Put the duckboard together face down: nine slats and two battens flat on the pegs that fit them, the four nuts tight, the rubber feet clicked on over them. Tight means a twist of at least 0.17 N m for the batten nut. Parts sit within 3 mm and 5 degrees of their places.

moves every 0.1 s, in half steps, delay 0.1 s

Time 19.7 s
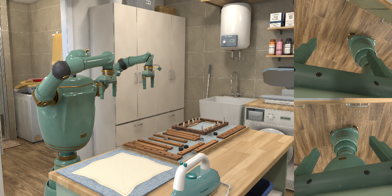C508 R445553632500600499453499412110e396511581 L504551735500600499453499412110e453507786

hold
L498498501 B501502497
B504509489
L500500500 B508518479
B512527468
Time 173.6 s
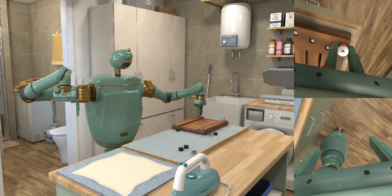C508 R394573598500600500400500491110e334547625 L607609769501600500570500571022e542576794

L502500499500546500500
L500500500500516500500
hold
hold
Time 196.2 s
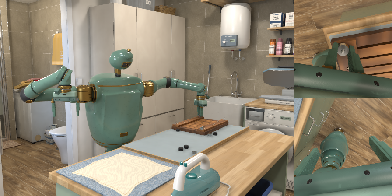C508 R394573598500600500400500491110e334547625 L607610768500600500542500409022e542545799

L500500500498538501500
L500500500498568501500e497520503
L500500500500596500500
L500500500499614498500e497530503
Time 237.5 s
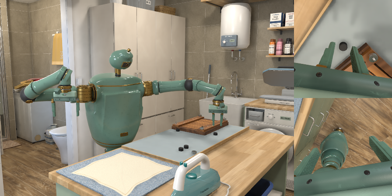C508 R394573598499600500400499491110e334547625 L611602660499600500402499520035e578543722

L449518390500420500500
L448520391499422498500
L452524398497428499500
L458524411497436499500
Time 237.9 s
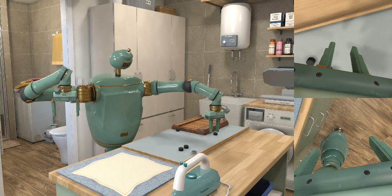C508 R394573598499600500400499491110e334547625 L599607633499600500410499456035e572543700

L468524435498450501500
L480520458500468500500
L491514480500484500500
L498506492
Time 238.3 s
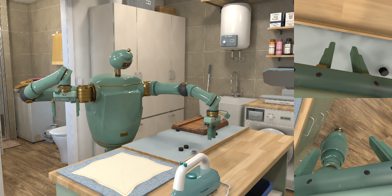C508 R394573598500600500400499491110e334547625 L592612619498600500433499426035e563548684

hold
hold
hold
hold
B501497501
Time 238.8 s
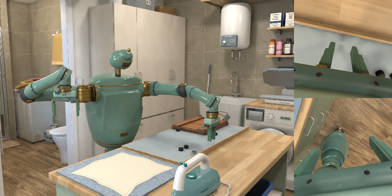C508 R394573598500600500400500491110e334547625 L592613617499600500434499425035e562549683

B503487501
B507473500
B510460500
B512451500
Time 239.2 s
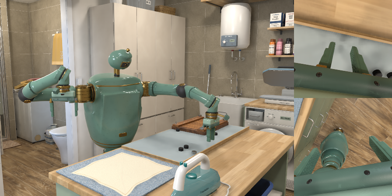C508 R391572595499600499400499491110e330547620 L589613614498600499434498425035e558548679

B513445500
B514442500
B514444501
B513449500
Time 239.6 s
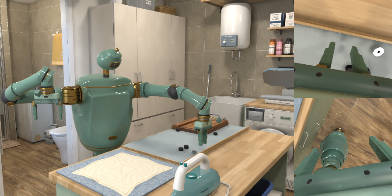C508 R375573576500600500400499491110e315547603 L573613596499600500434499425035e543548661

B511458500
B507470500
B504485500
hold
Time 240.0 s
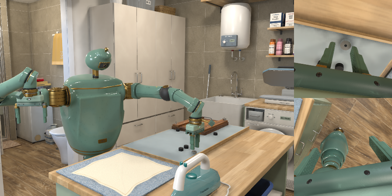C508 R363573562500600500400500490110e303547589 L561613581499600500434499425035e531548647

hold
hold
hold
hold
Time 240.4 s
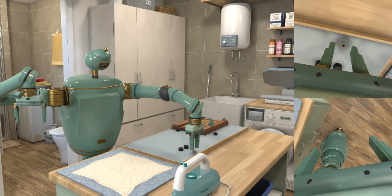C508 R363573561500600500400499490110e303547588 L561613581499600500434499424035e531548646

hold
L503510503
L503520503500498500500
L501526502
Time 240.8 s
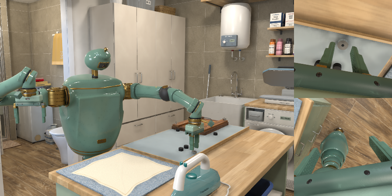C508 R363573561500600500400500491110e303547588 L561614581499600500434499425035e531549646

L500524500
L501516502
hold
hold
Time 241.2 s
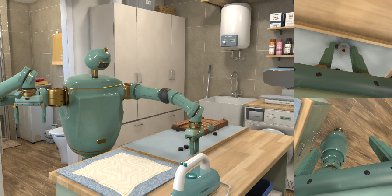C508 R363573561500600500400500491110e303547588 L561619581499600500435499424035e530552646

hold
L500500500499500498465
hold
L498498501500500500500
hold
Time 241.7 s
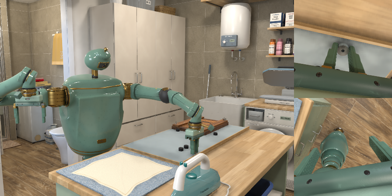C508 R363573561500600500400500491110e303547588 L561619581499600500435499424024e531552646

L500492500
L501478502
L501466502
L499462503
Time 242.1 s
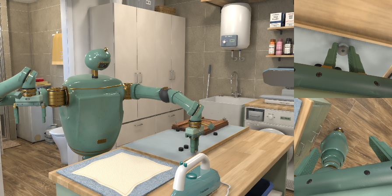C508 R363573561500600500400500491110e303547588 L561616581499600500435499424024e531551646

L498470501
hold
hold
hold
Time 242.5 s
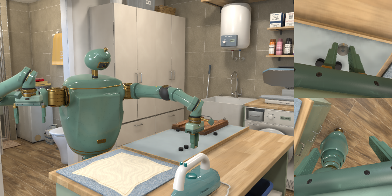C508 R363573561500600500400500491110e303547588 L561612581499600500435499424024e531548647

hold
hold
L500498500
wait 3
L499490521500492500500
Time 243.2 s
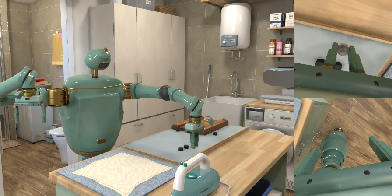C508 R363573561500600500400500491110e303547588 L561612581499600500435499424024e531548647

L497482547500484500500
L495476582500472500500e556450600
L493478607501462502500
L490480623501456502500
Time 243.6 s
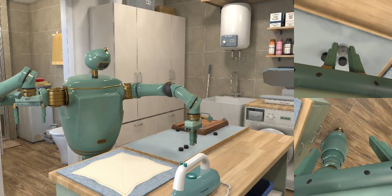C508 R363573561500600500400500490110e303547588 L561609590500600499444500417024e538542659

L491482627501454502500
L492484629501454502500
L490486630501454504500
L489488628503454503500
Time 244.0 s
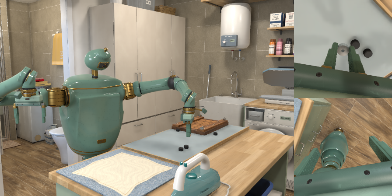C508 R363573561500600500400500491110e303547588 L559605616501600499473499404024e546535687

L491488627503454501500e495522628
L491490627503454501500
L491490627501454502500
L492490629503454501500
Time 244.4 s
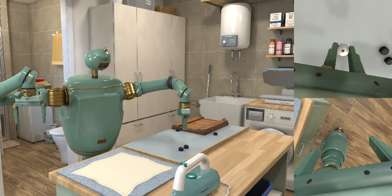C508 R363573561500600500400500490110e303547588 L557603639500600499502499400024e545539714

L492492629503454501500
L491494627503454501500
L491496627503454501500
L491498627503454501500e425560586
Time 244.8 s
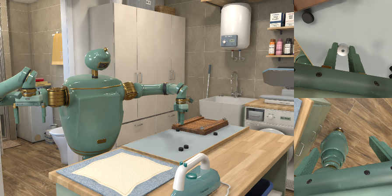C508 R363573561500600500400500491110e303547588 L555600666500600498535498406024e535554739

L490502625503454501500e419528581
L491504614504460501500e421500574
L494506597504466501500e431486560
L497508568502476499500e450486540
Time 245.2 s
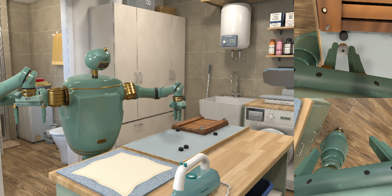C508 R363573561500600500400500491110e303547588 L553600692500600499563499423024e517562756

L497512543502484499500e466492524
L498508520
hold
hold
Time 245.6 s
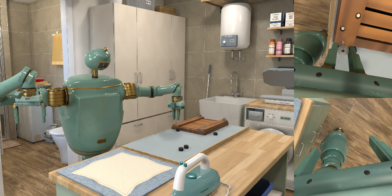C508 R363573561500600500400500491110e303547588 L552602704500600500575500433024e510560762

L500504500
L500510500
L500514500
L500512500
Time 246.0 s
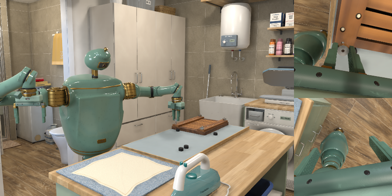C508 R363573561500600500400500490110e303547588 L552604705500600500575500433024e509561762

hold
hold
hold
L500506500
L500514500
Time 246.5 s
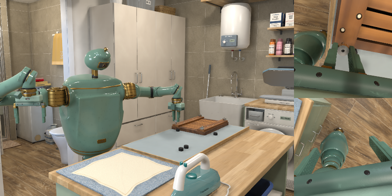C508 R363573561500600500400500491110e303547588 L552605705500600500575500433024e509561762

L500516500
L499514503
L499510503
L500504500498504501500
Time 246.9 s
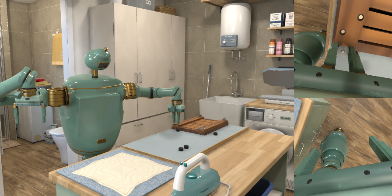C508 R363573561500600500400500491110e303547588 L552608705500600500575500433024e509562762

L500502500500524500500e499512498
L500502500500550500500
L500502500500582500500e500526494
L500502500500606500500e499536492
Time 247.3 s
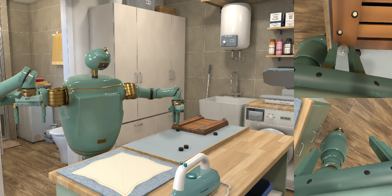C508 R363573561500600500400500491110e303547588 L552609705500600500556500417024e509564762

L500502500500618500500
L500502500500622500500e501534489
L500502500500622500500e500540487
L500502500500622500500
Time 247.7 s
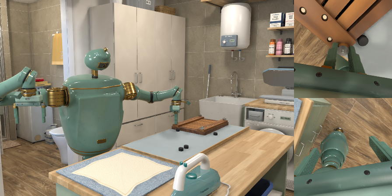C508 R363573561500600500400500491110e303547588 L552609705500600500474500403024e509571760

L500502500500622500500e499514496
L500502500500622500500e500500500
L498502501500622500500
L498502501500620500500e498502501
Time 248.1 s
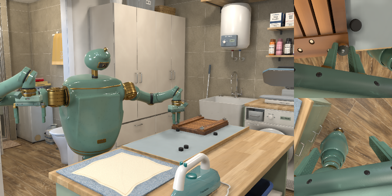C508 R362573561500600500400500490110e303547588 L552609705500600500409500459024e509574759

L498502501500620500500
L499502503500622500500e500496500
L499502503500622500500
L499502503500620500500e498500501
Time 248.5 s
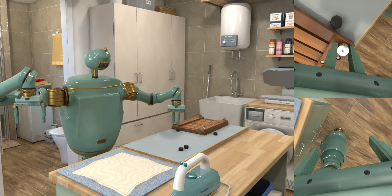C508 R362573561500600500400500491110e303547588 L552609705500600500411500546024e509574759

L501502502500620500500
L501502502500622500500e500500500
L501502502500620500500e499496503
L501502502500620500500
